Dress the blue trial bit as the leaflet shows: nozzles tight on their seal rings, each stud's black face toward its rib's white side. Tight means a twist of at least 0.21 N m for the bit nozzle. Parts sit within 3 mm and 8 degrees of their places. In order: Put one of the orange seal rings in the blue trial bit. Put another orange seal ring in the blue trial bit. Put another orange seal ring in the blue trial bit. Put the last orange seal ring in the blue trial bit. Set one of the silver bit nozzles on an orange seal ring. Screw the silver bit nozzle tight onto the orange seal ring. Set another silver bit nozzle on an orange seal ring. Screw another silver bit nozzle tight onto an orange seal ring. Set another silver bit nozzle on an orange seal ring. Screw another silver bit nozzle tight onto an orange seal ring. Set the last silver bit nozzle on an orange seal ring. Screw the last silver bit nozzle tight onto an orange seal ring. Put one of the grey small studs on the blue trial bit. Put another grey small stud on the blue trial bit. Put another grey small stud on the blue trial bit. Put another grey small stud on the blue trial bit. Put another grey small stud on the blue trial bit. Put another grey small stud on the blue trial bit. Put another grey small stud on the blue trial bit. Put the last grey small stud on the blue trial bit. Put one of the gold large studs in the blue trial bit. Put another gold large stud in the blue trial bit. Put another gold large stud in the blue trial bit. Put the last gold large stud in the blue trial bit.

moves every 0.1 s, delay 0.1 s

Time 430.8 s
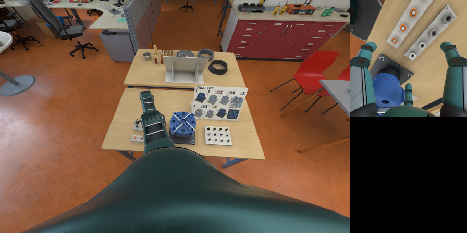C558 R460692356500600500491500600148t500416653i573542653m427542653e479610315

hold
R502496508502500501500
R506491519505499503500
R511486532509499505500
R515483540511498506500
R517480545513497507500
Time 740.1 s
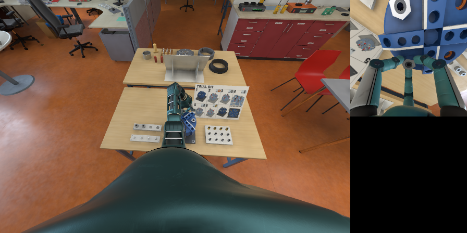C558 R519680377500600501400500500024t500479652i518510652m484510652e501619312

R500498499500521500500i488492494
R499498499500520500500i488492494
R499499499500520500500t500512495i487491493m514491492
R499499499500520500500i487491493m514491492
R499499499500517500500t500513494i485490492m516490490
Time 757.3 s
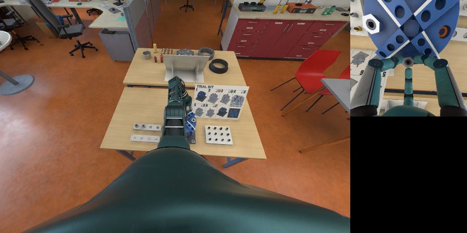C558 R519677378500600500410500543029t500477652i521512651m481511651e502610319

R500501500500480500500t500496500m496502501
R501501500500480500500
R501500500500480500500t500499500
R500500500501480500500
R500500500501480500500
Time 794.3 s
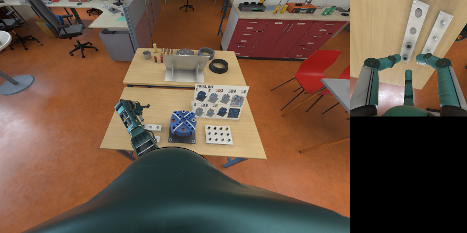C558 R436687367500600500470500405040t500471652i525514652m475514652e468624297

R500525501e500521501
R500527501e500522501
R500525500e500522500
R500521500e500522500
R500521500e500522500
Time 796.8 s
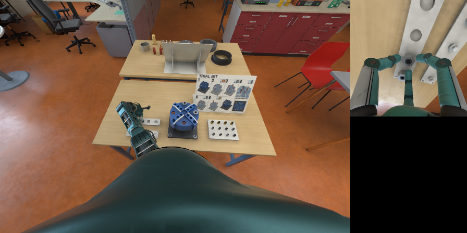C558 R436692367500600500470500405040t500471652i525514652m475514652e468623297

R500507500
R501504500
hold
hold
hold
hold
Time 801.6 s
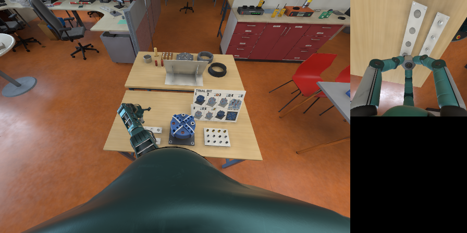C558 R436695367500600500470500405023t500480652i517510652m484510652e468623297

hold
R501498500
R510494499
R521489497
R533484495500501500500
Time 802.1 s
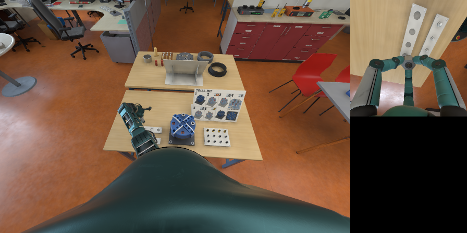C558 R440693367500600500470500405023t500480652i517510652m484510652e471626295

R541480494
R545481492
R544483490
R544485488
R545486486500501500500
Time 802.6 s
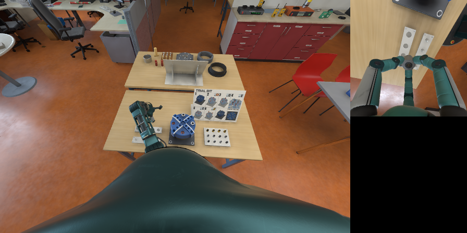C558 R459685363500600500469500405023t500480652i517510652m484510652e481635288

R546490485
R547495484
R546499483499501499500
R545501481
R543501480
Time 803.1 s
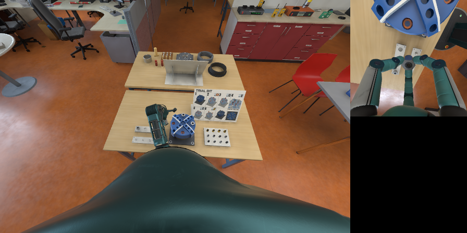C558 R484681354500600500468500405022t500480652i517510652m484510652e494642275

R542500477500501500500
R542499475
R543499474
R541500480
R537502487500501499500
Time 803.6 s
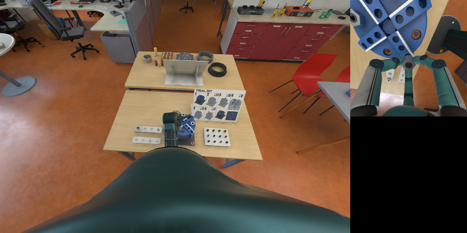C558 R506681342499600500467500406022t500480652i517510652m484509652e501646263

R528506494
R519510499
R511511502
R507510502
R504507502
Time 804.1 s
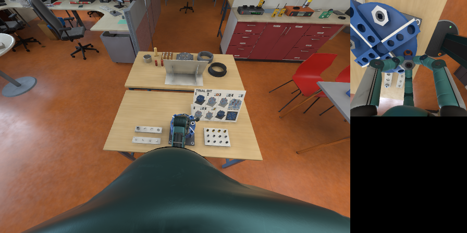C558 R515686341500600500466500406022t500480652i517510652m484509652e503646261

R502504501
R501501500i486490492
Ri486490492
R500500500i486490492
Ri486490492
Ri486490492
Ri486490492
Ri486490492
Ri486490492
Ri486490492
Ri486490492
R501501500i486490492
R501502500i486490492m515491492
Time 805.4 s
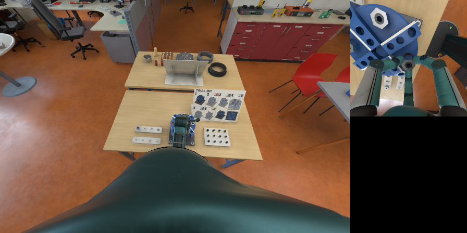C558 R516687341500600500466500406022t500480652i517510652m484509652e503646261

R501504501i486490492
R500505501i486490492
R500505500i486490492
R500504500i486490492
R500504500i486490492
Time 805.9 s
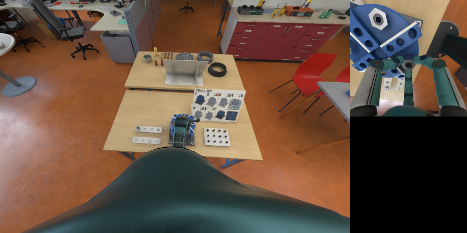C558 R517690341500600500466500406022t500480652i517510652m484510652e503646260

R501503500i486490492
R500503499i486490492
R500503500i486490492
R500503500i486490492
R501501500i486490492
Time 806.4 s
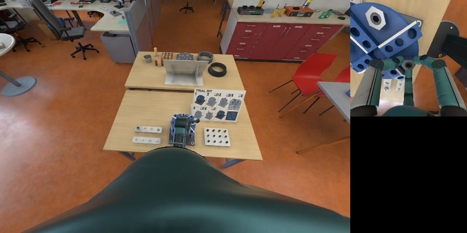C558 R517691341500600500466500406022t500480651i517510652m483510652e503646260

Ri486490492
Ri486490492
Ri486490492
Ri486490492
Ri486490492
Ri486490492
Ri486490492
Ri486490492
Ri486490492
Ri486490492m515490491
R501501500500503500500i486490492
R500501500500507500500i486490492
R500501500500512500500i487490493
R500501500499517500500i487490493
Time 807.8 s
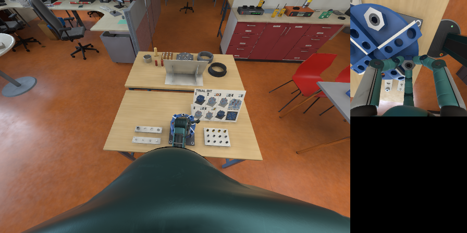C558 R517691341500600500460500408022t500480651i517510651m484509652e503646261

R500501500499520500500i487490493
R501502500500521500500i487490493
R501502500500520500500i487490493
R501502500500520500500i487490493m515490492
R500502500500521500500i487490493m515490492
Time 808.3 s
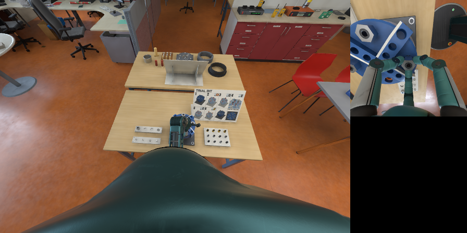C558 R517691342500600500434500425022t500480651i517510651m483510652e502646263

R500501500500521500500i487490493m515490492
R501501500499520500500i487490493m515490492
R501502500499520500500i487490493m515490492
R500502500499521500500i487490492
R501501500500521500500i487490492
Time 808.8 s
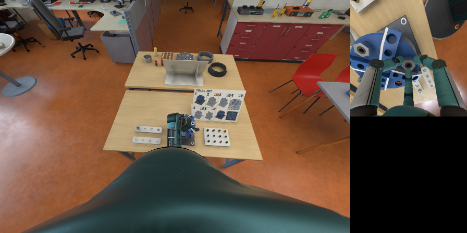C558 R517691342500600500410500456022t500480651i517510651m483510652e502644269

R501501500500520500500i487490493m515490492
R500502499500520500500i487490493m515490492
R500502499499521500500i487490493m515490492
R500501500499521500500i487490493m515490492
R501501500499520500500i487490493m515490492
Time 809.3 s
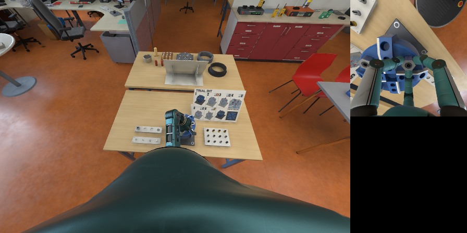C558 R517691342500600501401500487022t500480651i517510651m483510652e501643273

R501501500500520500500i487490493m515490492
R501501500500518500500i486490492m515490491
R501501500500515500500i487490492m515490491
R500501500499511500500i487490493m515490492
R500502500499508500500i487490493m515490492
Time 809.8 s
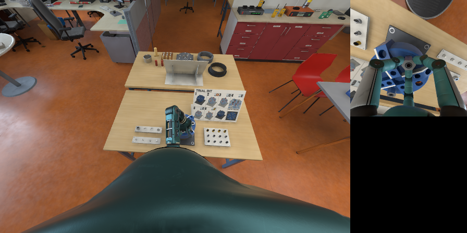C558 R517691342500600501402500521022t500480651i517510651m483510652e501641280

Ri487490493m515490492
Ri487490493m515490492
Ri487490493m515490492
R500501500500500501500i487490493m515490492
Ri487490493m515490492
